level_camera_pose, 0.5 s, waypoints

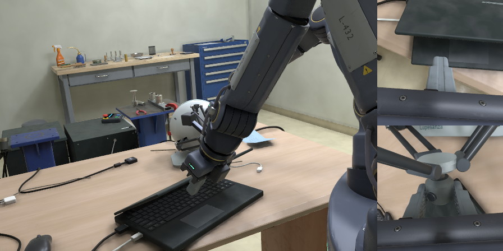R 36 394 1176, -54 84 -8, 84 54 4, 37. L -20 366 761, -41 82 41, 71 0 70, 0. Camera 1262, -2 27 96, 100 8 0
R509598544446584492584554504037 L495591440459582541571500570000

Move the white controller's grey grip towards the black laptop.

R509599544446584492584554504056 L495591441
